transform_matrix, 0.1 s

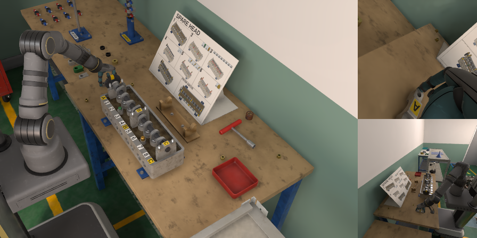R 444 301 18, 0 0 -100, 100 0 0, 44, tips 13 1 105, 13 78 107, 5 37 53. Base. Camera -20 -934 1101, 39 58 -72, 84 -55 2
matrix: 0.000 1.000 0.002 0.444 1.000 0.000 -0.003 0.301 -0.003 0.002 -1.000 0.018; gripper: 0.044; thumb: 0.013 0.001 0.105; index: 0.013 0.078 0.107; middle: 0.005 0.037 0.053
base: 0.000 0.000 0.000

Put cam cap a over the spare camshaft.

matrix: -0.074 0.997 0.005 0.444 0.997 0.074 0.000 0.301 0.000 0.005 -1.000 0.039; gripper: 0.029; thumb: 0.014 0.018 0.105; index: 0.014 0.063 0.108; middle: 0.005 0.038 0.053
